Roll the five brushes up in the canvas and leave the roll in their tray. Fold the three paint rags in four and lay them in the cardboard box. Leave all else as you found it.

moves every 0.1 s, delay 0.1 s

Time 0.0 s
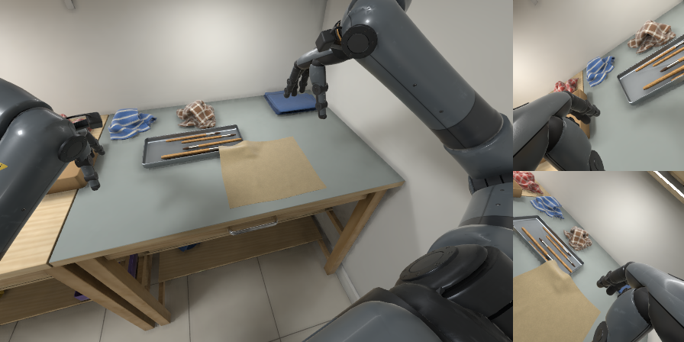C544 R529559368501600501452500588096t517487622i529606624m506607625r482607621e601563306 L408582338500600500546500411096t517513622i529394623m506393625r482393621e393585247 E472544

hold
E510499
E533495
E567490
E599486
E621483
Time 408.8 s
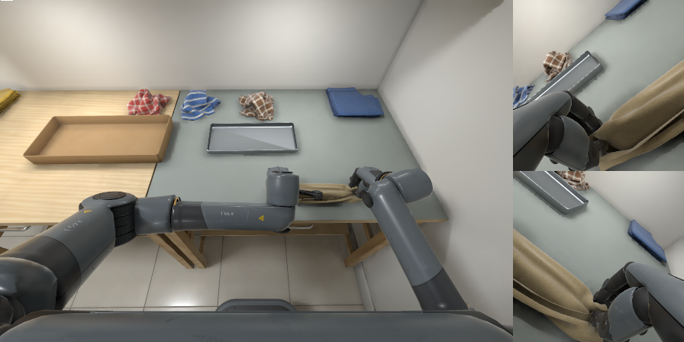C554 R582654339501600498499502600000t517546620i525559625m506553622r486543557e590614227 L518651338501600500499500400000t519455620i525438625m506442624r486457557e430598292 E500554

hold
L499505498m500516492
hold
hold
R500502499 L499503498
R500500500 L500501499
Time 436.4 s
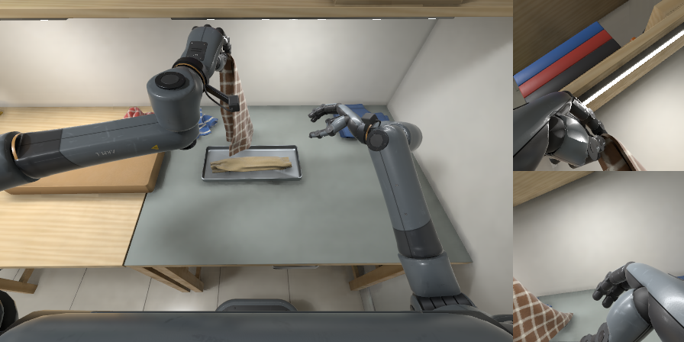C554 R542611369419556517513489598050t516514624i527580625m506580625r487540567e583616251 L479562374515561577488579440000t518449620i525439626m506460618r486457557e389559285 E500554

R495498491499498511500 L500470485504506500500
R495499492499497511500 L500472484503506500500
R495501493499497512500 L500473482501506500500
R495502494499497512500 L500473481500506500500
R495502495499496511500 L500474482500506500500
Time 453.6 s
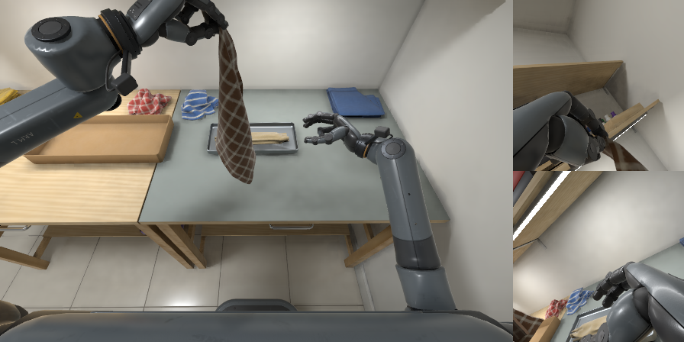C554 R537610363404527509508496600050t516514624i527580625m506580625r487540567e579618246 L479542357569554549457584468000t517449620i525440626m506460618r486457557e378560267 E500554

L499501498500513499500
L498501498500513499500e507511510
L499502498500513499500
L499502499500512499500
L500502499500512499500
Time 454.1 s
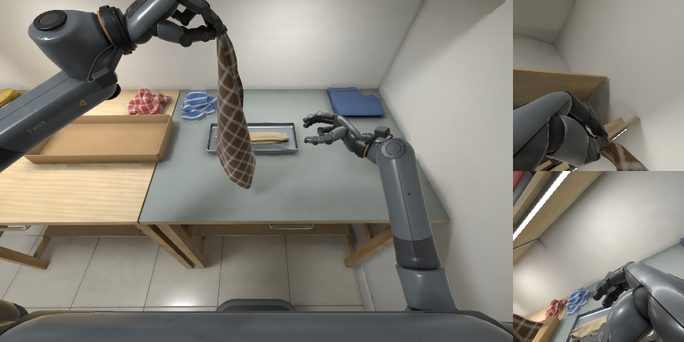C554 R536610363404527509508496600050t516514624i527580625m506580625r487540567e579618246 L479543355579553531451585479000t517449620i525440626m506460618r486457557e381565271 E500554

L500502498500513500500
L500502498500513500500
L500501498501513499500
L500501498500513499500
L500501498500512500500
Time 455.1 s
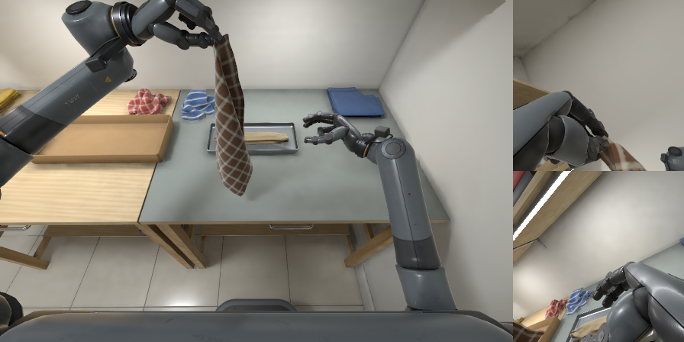C554 R536610363404527509508496600050t516514624i527580625m506580625r487540567e579618246 L479545353586551492449586504000t517449620i525440626m506460618r486457557e391567285 E500554

L500502498500512500500
L500501498500512499500
L500501498500513499500
L501502498500513500500
L502502498500513500500
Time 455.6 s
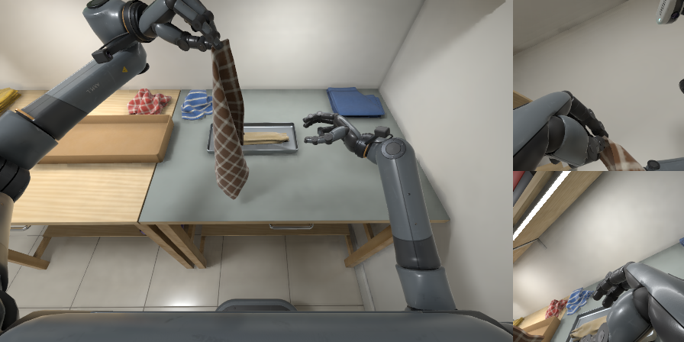C554 R536610363404527509508496600050t516514624i527580625m506580625r487540567e579618246 L479546351582550472453587516000t517449620i525440626m506460618r486457557e398566293 E500554

L501502498500513500500
L501501498501512500500
L501502498501510500500
L500504499500507500500
L500505499500506500500
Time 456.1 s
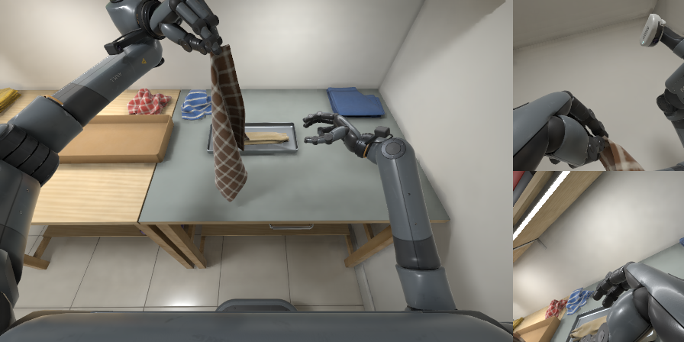C554 R536610363404527509508496600050t516514624i527580625m506580625r487540567e579618246 L480547350574550455458587526000t517449620i525440626m506460618r486457557e407564301 E500554

L500504499500506500500
L501504499500506500500
L501504499500506500500
L501504499500506500500
L501504499500506500500
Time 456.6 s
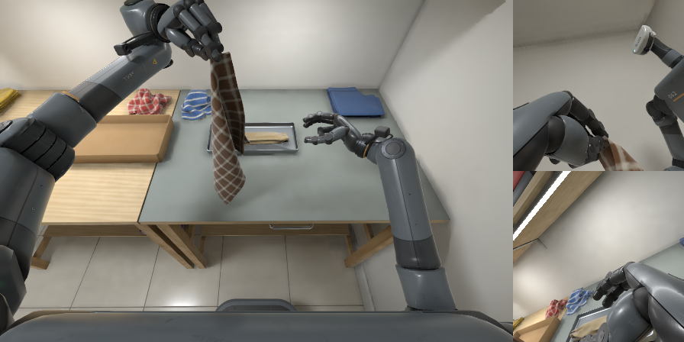C554 R536610363404527509508496600050t516514624i527580625m506580625r487540567e579618246 L480549349569550447461587531000t517449620i525440626m506460618r486457557e412564304 E500554

L501505499
L500506499
L499507499
L499507499
L500507500
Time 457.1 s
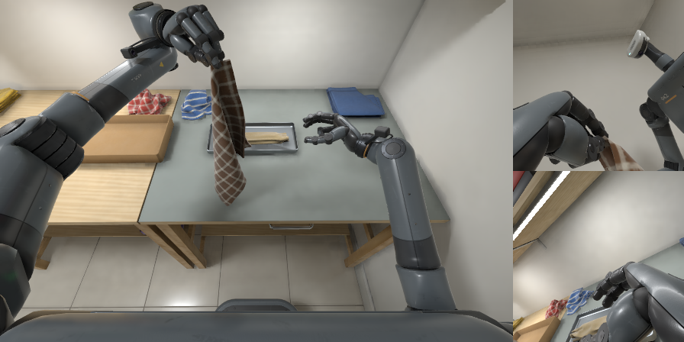C554 R536610363404527509508496600050t516514624i527580625m506580625r487540567e579618246 L480552349566550444463587533000t517449620i525440626m506460618r486457557e414564305 E500554

L501507500
L501507500
L500507500
L499508500
L500508499
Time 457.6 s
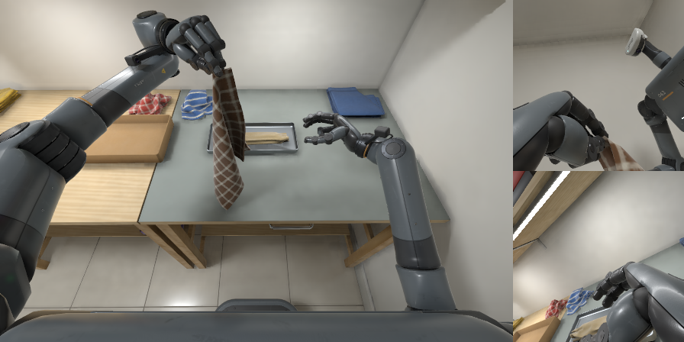C554 R536610363404527509508496600050t516514624i527580625m506580625r487540567e579618246 L480556349566550444463587533000t517449620i525440626m506460618r486457557e414566304 E500554

hold
L500501500
hold
hold
hold
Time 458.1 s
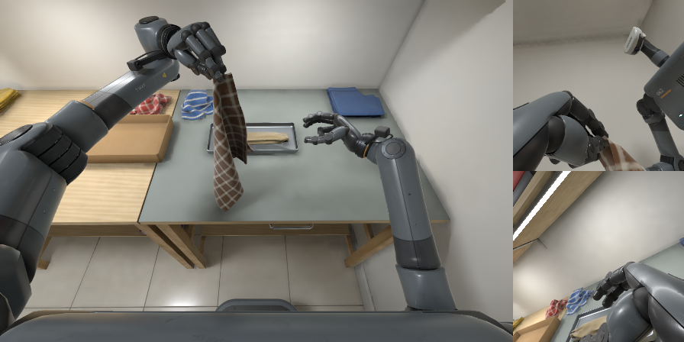C554 R536610363404527509508496600050t516514624i527580625m506580625r487540567e579618246 L480559349566550444463587533000t517449620i525440626m506460618r486457557e415567304 E500554

hold
hold
hold
hold
hold
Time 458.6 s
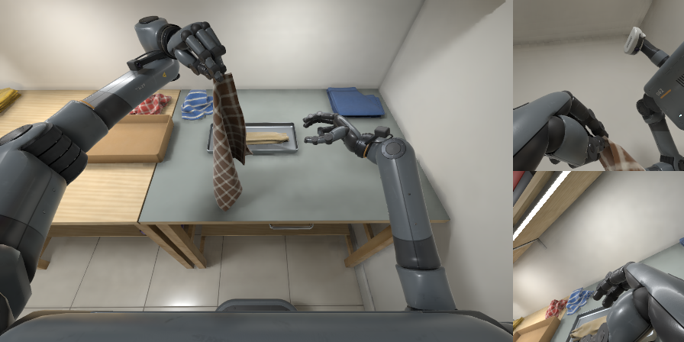C554 R536610363404527509508496600050t516514624i527580625m506580625r487540567e579618246 L480558349566550444463587533000t517449620i525440626m506460618r486457557e415567304 E500554

hold
hold
hold
hold
hold
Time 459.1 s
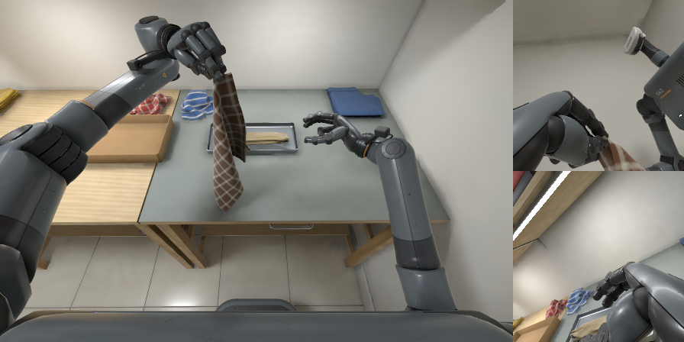C554 R536610363404527509508496600050t516514624i527580625m506580625r487540567e579618246 L480558349566550444463587533000t517449620i525440626m506460618r486457557e415567304 E500554

hold
hold
hold
hold
hold
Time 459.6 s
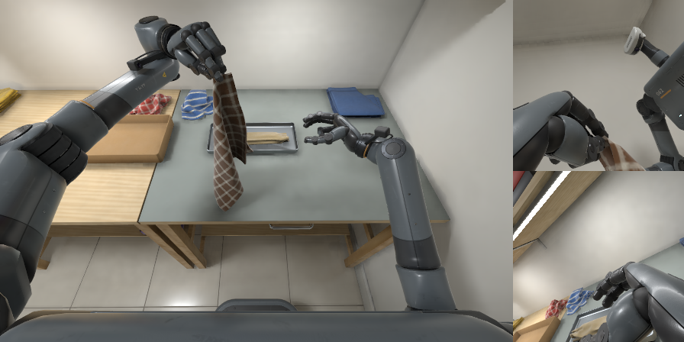C554 R536610363404527509508496600050t516514624i527580625m506580625r487540567e579618246 L480558349566550444463587533000t517449620i525440626m506460618r486457557e415567304 E500554

hold
hold
hold
R498501499t500501500i500499500
R490506497500499501500
R481511494500498502500i500499500
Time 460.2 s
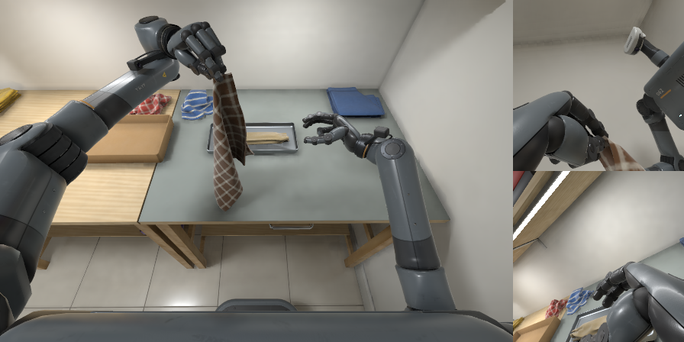C554 R536610362404527509508496600049t516514624i527579625m506580625r487540567e579618246 L480558349566550444463587533000t517449620i525440626m506460618r486457557e415567304 E500554

R476513492499498502500t500501500i500499500m500499500
R475513492499498502500t500502500i500498500m500498500
R477513492500498503500t501505500i500498500r500500499
R478514492500498503500t500502500m500498500r500500499
R478511493499498502500r500500501
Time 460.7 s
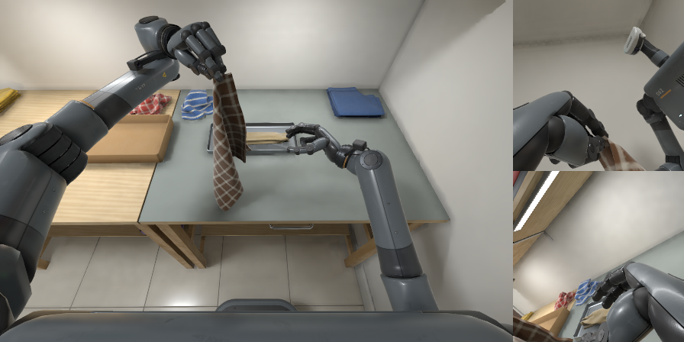C554 R523617358403522505504497600044t517517624i526577625m506578625r487540566e574620243 L480558349566550444463587533000t517449620i525440626m506460618r486457557e415567304 E500554

R477507494499498501500t500500499r500500501
R477505494500498501500t500499500e498500498
R478504495500499502500t500501500e504499498
R478505494500499502500t500500501i500499500m500499500e501500498
R479505494500499501500
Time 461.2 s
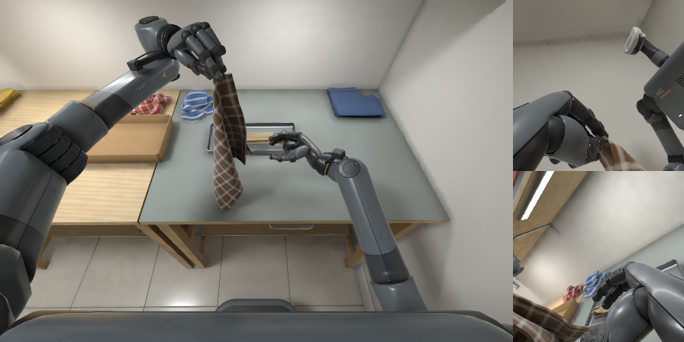C554 R511621355402519502501498600043t517517624i526577625m506577625r487540567e571621241 L480559349566550444463587533000t517449620i525440626m506460618r486457557e415567304 E500554

R486502496
R494500498t500500499
hold
hold
hold
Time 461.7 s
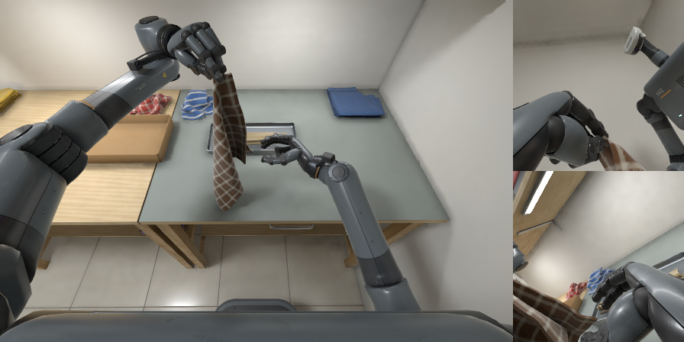C554 R506622353402519501500497600042t517518623i526576625m506576625r487540567e570621240 L480558349566550444463587533000t517449620i525440626m506460618r486457557e415567304 E500554

hold
hold
hold
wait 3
R500500500
hold
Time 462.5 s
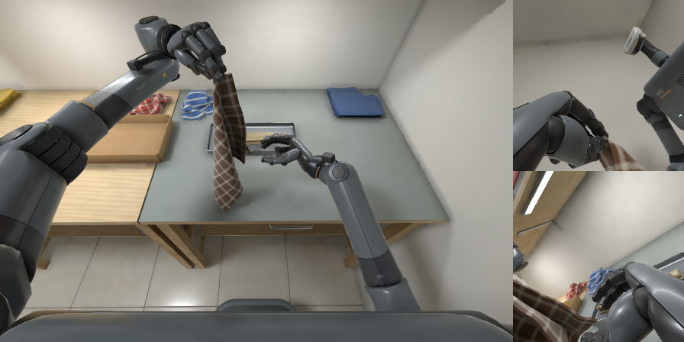C554 R506622354402519501500497600042t517517623i526576625m506576625r487540567e570621240 L480559349566550444463587533000t517449620i525440626m506460618r486457557e415567304 E500554

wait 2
R494501500t500502500i500499500m500499500
R488501500t500506500i500497500m500497500r500500498
R484501500t500502500i500499500m500499500r500500499e500499504
R484502500t500508499i500496499m500496499r500500498e507498506
R485502500t500499500i500499500m500499500r500500501
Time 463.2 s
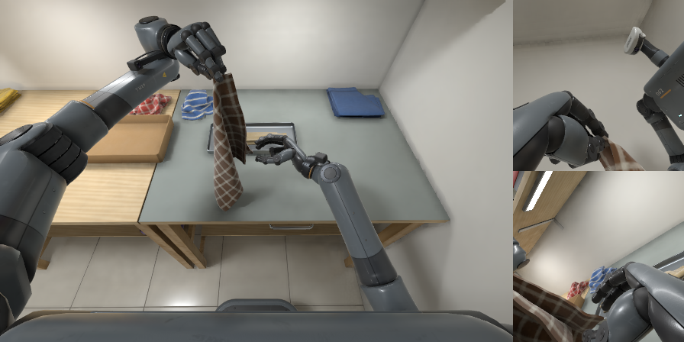C554 R501622354402519501500497600037t517521623i526574625m506574625r487540566e569621241 L480559349566550444463587533000t517449620i525440626m506460618r486457557e415567304 E500554

R485502500i500501500
R485501501t500497501i500500501
R485501501e499500505
R491501500i500499500e503499505
R497501500
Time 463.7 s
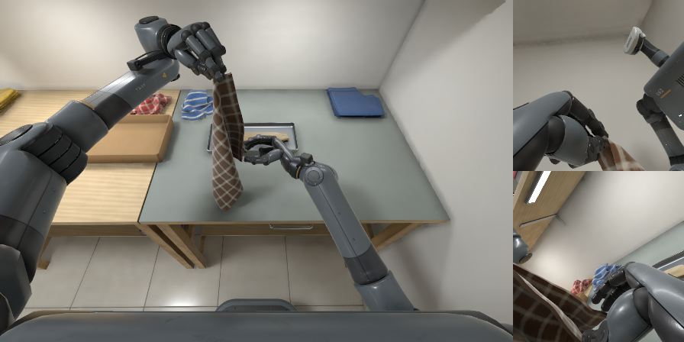C554 R493623354402519501500497600036t517520624i526573625m506573625r487540567e568621244 L480559349566550444463587533000t517449620i525440626m506460618r486457557e415567304 E500554

hold
Rt500503500i500497500m500497500
R500500499t500507499
Rt501520495i499491498m500491497r500500497
Rt503530490i499485496m500486495
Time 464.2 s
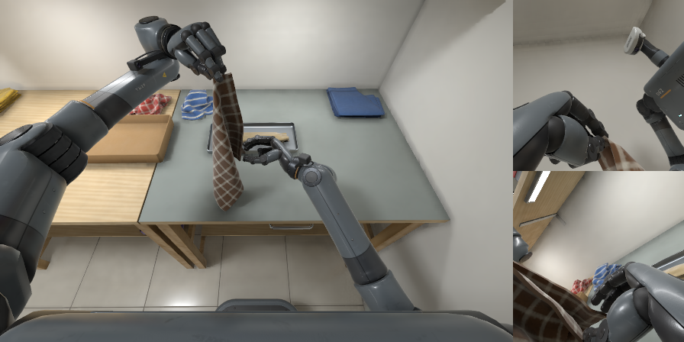C554 R493623354402519501500497600028t517525623i526570625m506570624r487540567e569621244 L480559349566550444463587533000t517449620i525440626m506460618r486457557e415567304 E500554

Rt500500501i500499500m500499500r500500501
Rt500501500i500498500m500498500r500500499
Rt498487505i500503502m500502503r500500502
R501500499t500500501m500499501r500500501
Rt502514495i499493498m500493498r500500499
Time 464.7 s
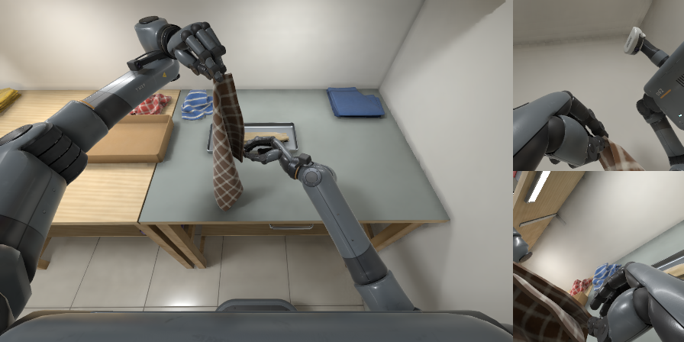C554 R493623354402519501500497600011t517535622i525563624m506563623r487540566e569621244 L480559349566550444463587533000t517449620i525440626m506460618r486457557e415567304 E500554

Rt500498501i500501500m500501500r500500501
Rt500504499i500497499m500497499r500500499
Rt501514495i499492498m500493498r500501498
Rt504528486i499485495m500486494r500500497
R500499499t504526487i499486495m500488495r500500497
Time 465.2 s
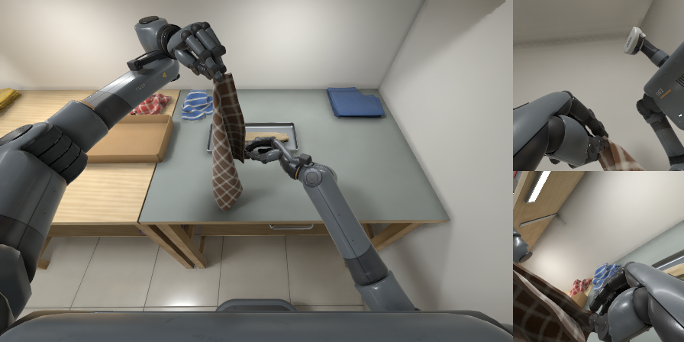C554 R493624354402519501500497600000t517542621i525560623m506557622r487541564e569621243 L480559349566550444463587533000t517449620i525440626m506460618r486457557e415567304 E500554

Rt504526486i499485494m500489495r500500497
Rt504526486i499484494m500489495r500500497
Rt505527486i499483494r500500497
Rm500489495
Rt505528485i499482493r500501497
R500500500m500488494
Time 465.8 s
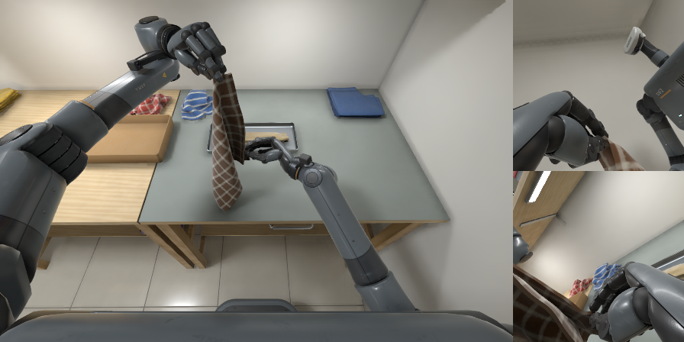C554 R493623354402519501500498600000t516543621i525560624m506555622r487541559e569621243 L480559349566550444463587533000t517449620i525440626m506460618r486457557e415567304 E500554

hold
Rr500501499
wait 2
Rt506529485r500501500
hold
Ri499483493m500488494 Le496492500
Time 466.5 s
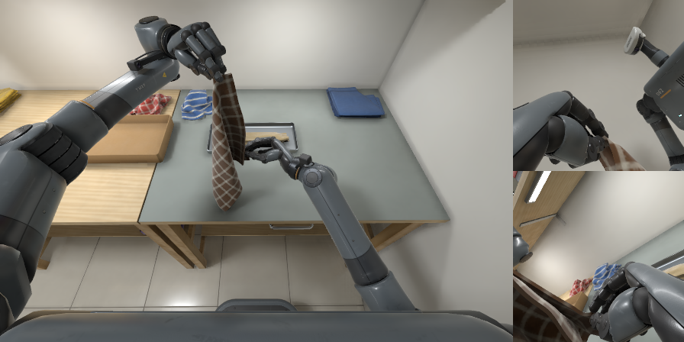C554 R493623354402519501500497600000t516543621i525559624m506554622r486543556e569621243 L480559349566550444463587533000t517449620i525440626m506460618r486457557e415567304 E500554

Rt506529484i499482493 Le492483501
Rm500487494 Le491479501
Le493479502
Rt506530484 Le494478501
Le496477502
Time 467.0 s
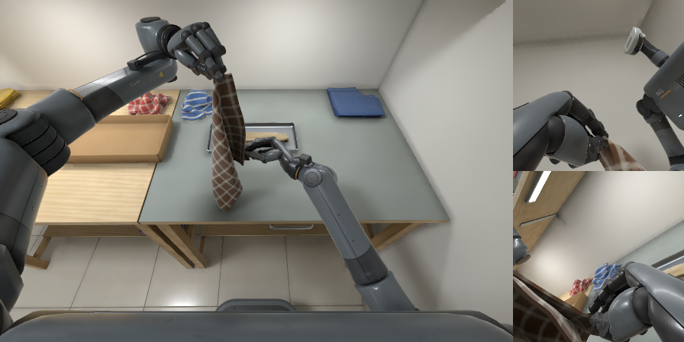C554 R493623354402519501500497600000t516543622i524558624m506554622r486543557e569621243 L480559349566549444463587533000t517449620i525440626m506460618r486457557e411559304 E500554

Rm500487493 Le497478500
Ri499482492 Le499478502
Le500477502
Ri499483493 Le502477501
Le504476501
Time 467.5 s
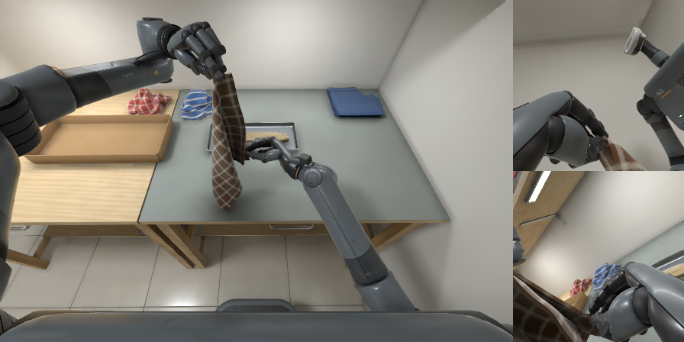C554 R493623354402519501500498600000t516543622i524556624m506554623r486543557e569621243 L480558349566549444463587532000t517449620i525440626m506460618r486457557e410547305 E500554

R501499500t506531483m500486493 L500500499500499501500e503479501
R504498499500500498500 L499500499500497502500e496488497
R507497499500501497500i499483493 L498500500500495502500e491493494
R509497499501501496500 L497501500499493502500
R510496500501501495500 L496501500499492503500
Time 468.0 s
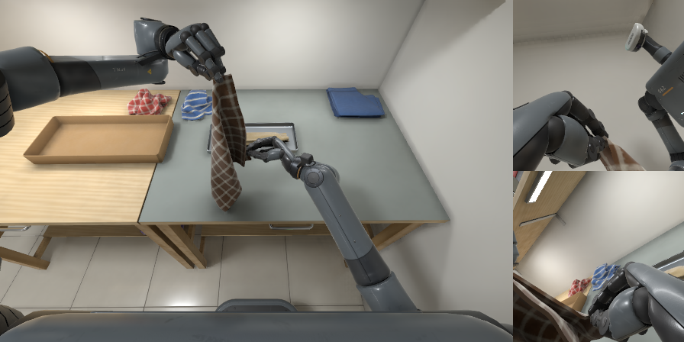C554 R495623353402521501501497600000t517546621i524551623m506554623r486543557e569621243 L480559349568551447460586531000t517449620i525440626m506460618r486457557e409539304 E500554

R511495500501501494500 L496501500499492503500
R511494500501501494500m500485492 L497501500499491504500
R511493500502501495500 L497502499499490504500
R511493500501502494500 L496501499500490504500
R511492499501502493500 L496501500499489504500
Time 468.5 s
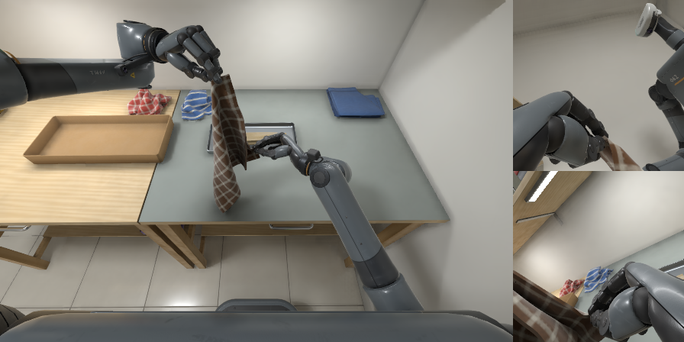C554 R501621354405530504502495600000t516546621i524552623m506554623r486543557e572620242 L478560349572554457450584522000t517449620i525440626m506460618r486457557e401535298 E500554

R511492499502502493500 L496501500499489504500
R511491500502501493500 L495502500499488504500
R511490500502501493500 L495501500499488504500
R511489500502502493500 L496501499499488504500
R511490500501502493500 L496502499499487505500
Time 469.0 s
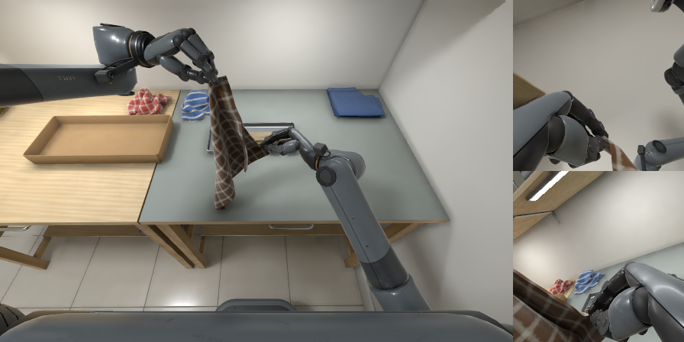C554 R507616354410542508505491600000t516546621i524553623m506554623r486543557e574620241 L476561350576559472441580509000t517449620i525440626m506460618r486457557e393532290 E500554

R511490500502502492500i499486493 L496502499499487505500
R511489500502502492500 L496501500499487505500
R510487499502502492500 L496501500499486505500
R509486499502502492500 L496502500499486505500e489491478
R509486499502502491500 L496502500499486505500
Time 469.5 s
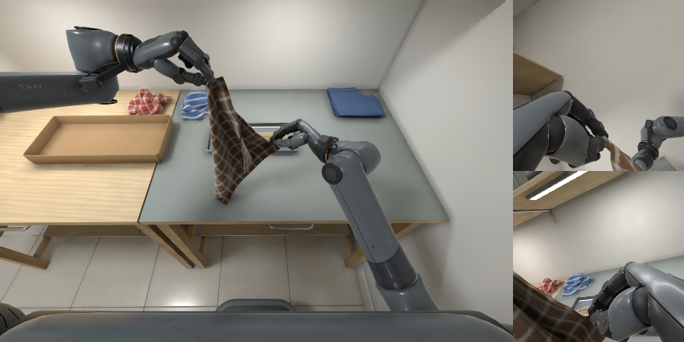C554 R514611354417555513507488599000t516546621i524553623m506555623r486543557e577619242 L473562350575565489434574491000t517449620i525440626m506460618r486457557e385529279 E500554

R509485499502502491500 L496502500499486505500
R509485499502502492500 L495502499499486505500
R508485499502502492500 L495501499499486505500
R508485498502502491500 L496501500499486505500
R507485498501502491500 L496502500498486506500
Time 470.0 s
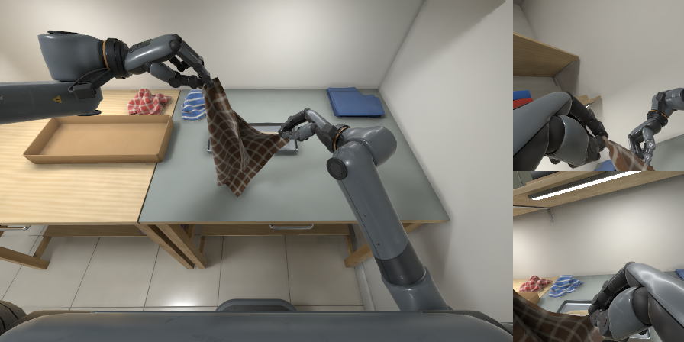C554 R519603354427566518509483598000t516546621i524553623m506555623r486543557e579618246 L470563350569572506432568472000t517449620i525440626m506460618r486457557e381526268 E500554

R507484499501502492500 L496502500498486506500
R507484500502502492500 L497502500499486505500
R507485500502502491500 L497502500499486505500
R506484499502501491500 L497502500499487505500
R505484499502501492500 L497501500499487505500
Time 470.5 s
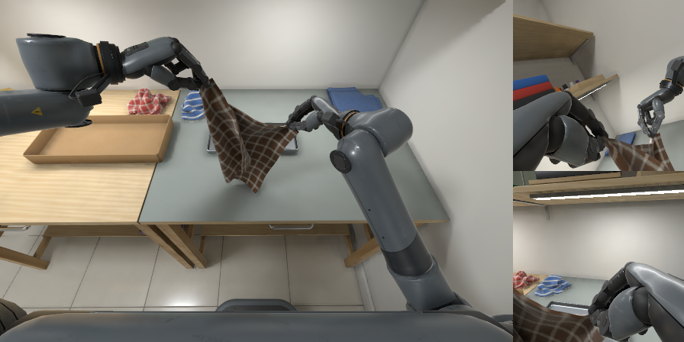C554 R524595353439576523510478597000t516546621i524553623m506555624r486543557e582616252 L468565350558579520435560453000t517449620i525441626m506460618r486457557e378525259 E500554

R504483499502502492500 L497501500499487505500
R504483499501502492500 L496502500499487505500
R503484499501502492500 L496503500499487505500
R502484499502502493500 L497502501499487505500
R501484498502502493500 L498502501499488504500
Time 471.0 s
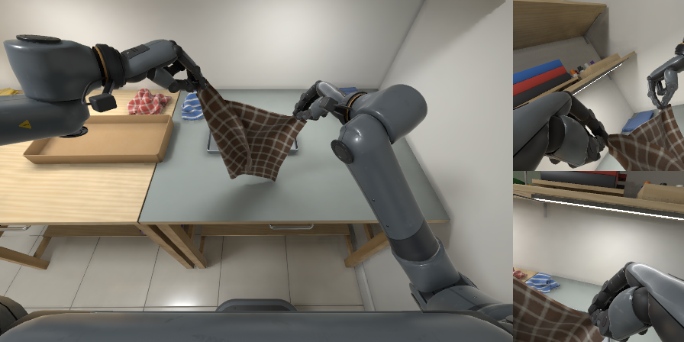C554 R527587353452584527509474596000t516547621i524553623m506555624r486543557e585612260 L466566350544584531444553437000t517449620i525441626m506460618r486457557e377524253 E500554

R501485499501501493500 L498501500499489504500
R501486499501501493500 L498503500499489505500t505476486
R500486499502502493500 L498502500499489505500
R500486499502502494500 L498502500499490504500
R500486499501501494500 L498502501499491504500
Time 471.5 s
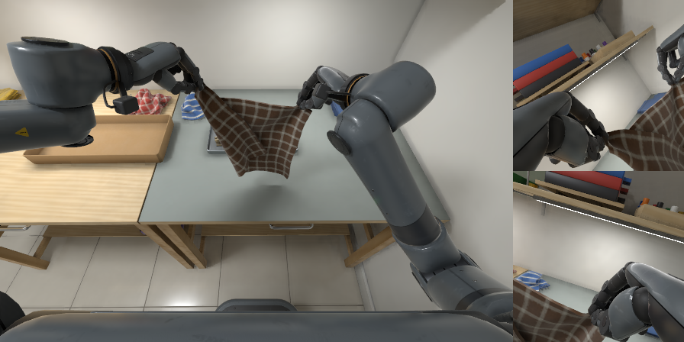C554 R528579353464588531509470595000t516547621i524553623m506555624r486543557e586608269 L464567350530588537455548425000t517448620i525441626m506460618r486457557e378520252 E500554

R500487499501501495500 L498502501499491504500e501500506
R499488499501501495500 L498501501499491503500
R498490499501501495500 L498502501499492503500
R498490500501501496500 L498501500500493503500
R499492500501501497500 L499501499500494502500
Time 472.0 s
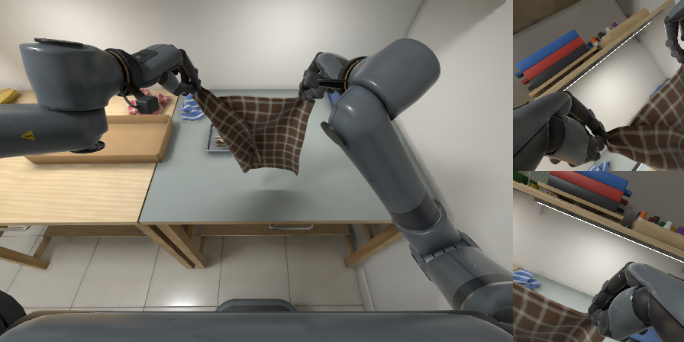C554 R528573352474590534507467594000t516547621i524553623m506555624r486543557e587603276 L463568351519590540465544417000t517448620i525441626m506460618r486457557e379519255 E500554

hold
R501498500500500499500 L500500500500499501500
hold
R500500500
hold
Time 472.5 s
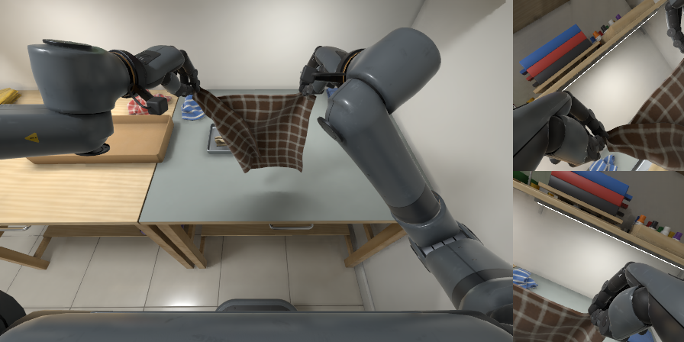C554 R528570352477591535507466594000t516547621i524553623m506555624r486543557e586601279 L462568351515590540468543416000t517448620i525441626m506460618r486457557e379519256 E500554

hold
hold
hold
hold
hold
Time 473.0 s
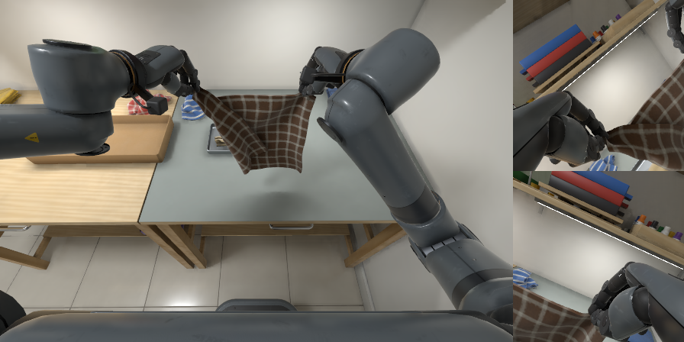C554 R528571352477591534507466594000t516547621i524553623m506555624r486543557e586601279 L462568351515590540468543416000t517448620i525441626m506460618r486457557e379519256 E500554

hold
hold
hold
hold
hold
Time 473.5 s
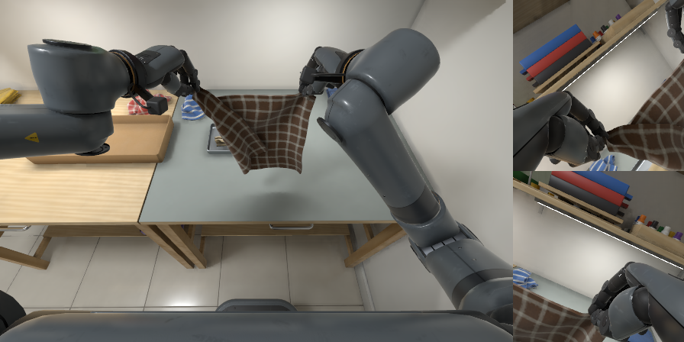C554 R528571352477591534507466594000t516547621i524553623m506555624r486543557e586601279 L462568351515590540468543416000t517448620i525441626m506460618r486457557e379519256 E500554

hold
hold
hold
hold
hold
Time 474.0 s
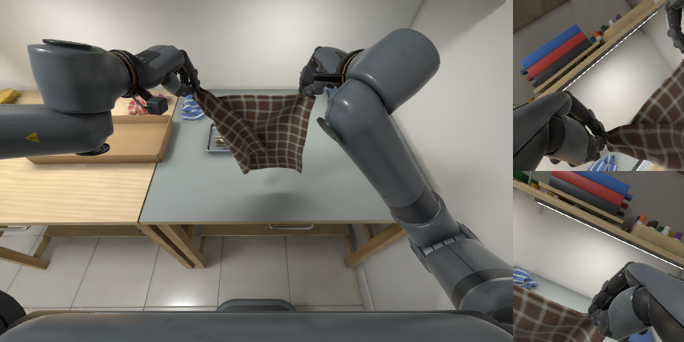C554 R528571352477591534507466594000t516547621i524553623m506555624r486543557e586601279 L462568351515590540468543416000t517448620i525441626m506460618r486457557e379519256 E500554

hold
hold
hold
hold
hold
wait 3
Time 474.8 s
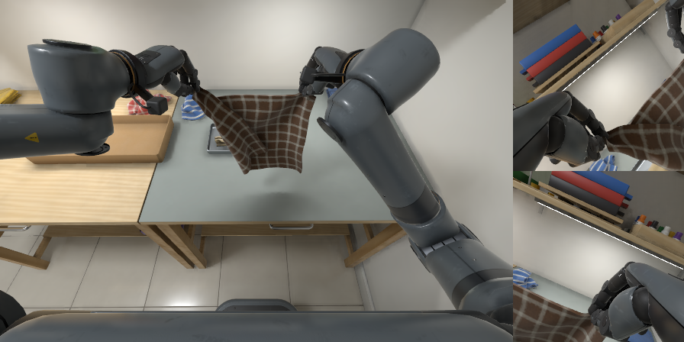C554 R528571352477591534507466594000t516547621i524553623m506555624r486543557e586601279 L462568351515590540468543416000t517448620i525441626m506460618r486457557e379519256 E500554

hold
R501500505 L499500506500502500500
R501500511501500500500 L499500512500504500500
R500501514 L499501514499505500500
R500502514 L499502514500506500500
R500501513501501500500 L499501514500506500500
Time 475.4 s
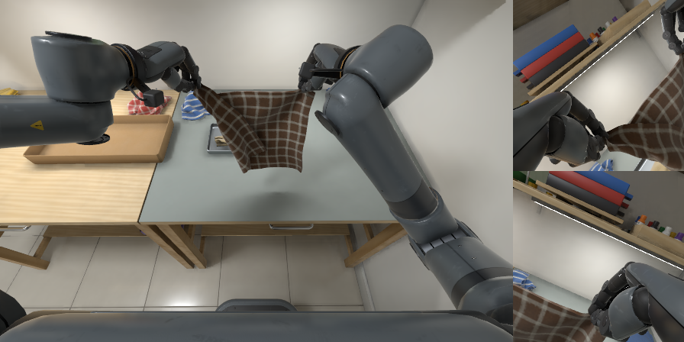C554 R528571357477591535507466594000t516547621i524553623m506555624r486543557e586601279 L462569355517591539463543417000t517448620i525441626m506460618r486457557e380518258 E500554

R500500513 L499501513500505500500
R500501513501500500500 L499501514500505500500
R500502514501500500500 L499501515500506500500
R501501514 L500501514500506500500
R501501513502500500500 L499501513501506499500
